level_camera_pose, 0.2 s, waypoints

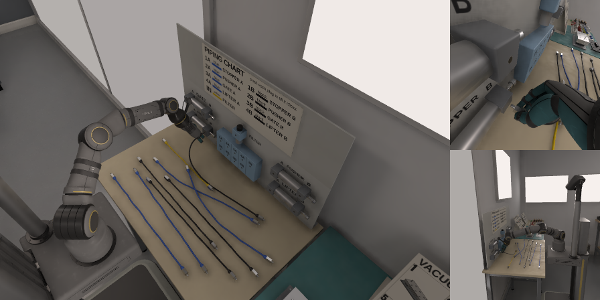R -107 972 929, 17 86 48, 63 28 -73, 8, tips 13 30 104, 17 50 105, 3 51 105. Base. Camera 1058, 0 75 66, 100 -1 0
R473743482517586548563528427008t500500500i500500500m500500500 B500500500

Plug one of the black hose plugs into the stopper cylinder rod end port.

R473742482511588546561531427000t503524489i499485494m501491496
